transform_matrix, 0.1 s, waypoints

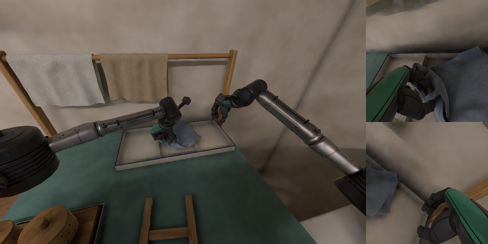R 644 -224 107, 13 3 -99, 97 22 14, 31, tips 15 24 125, 24 70 126, 7 69 125, -10 41 66, -21 39 60. L 607 8 31, 4 -24 -97, -71 -69 14, 15, tips 15 -31 124, 23 -61 126, 6 -61 125, -10 -40 66, -21 -39 60. Base. Head -6 26. Camera 149 -9 423, 83 -9 -55, -10 -100 1
right matrix: -0.221 0.966 0.135 0.644 0.975 0.219 0.026 -0.224 -0.005 0.137 -0.991 0.107; gripper: 0.031; thumb: 0.015 0.024 0.125; index: 0.024 0.070 0.126; middle: 0.007 0.069 0.125; ring: -0.010 0.041 0.066; little: -0.021 0.039 0.060
left matrix: 0.701 -0.712 0.041 0.607 -0.684 -0.689 -0.239 0.008 0.199 0.139 -0.970 0.031; gripper: 0.015; thumb: 0.015 -0.031 0.124; index: 0.023 -0.061 0.126; middle: 0.006 -0.061 0.125; ring: -0.010 -0.040 0.066; little: -0.021 -0.039 0.060
base: 0.000 0.000 0.000
head: -0.098 0.449

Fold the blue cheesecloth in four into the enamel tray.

right matrix: -0.218 0.966 0.137 0.644 0.976 0.216 0.030 -0.224 -0.001 0.141 -0.990 0.108; thumb: 0.015 0.024 0.124; index: 0.024 0.069 0.126; middle: 0.006 0.070 0.125; little: -0.022 0.039 0.059
left matrix: 0.714 -0.686 0.138 0.607 -0.675 -0.728 -0.124 0.007 0.185 -0.005 -0.983 0.025; gripper: 0.000; thumb: 0.016 -0.044 0.120; index: 0.023 -0.052 0.123; middle: 0.006 -0.055 0.122; ring: -0.010 -0.040 0.063; little: -0.021 -0.039 0.058
head: -0.093 0.460
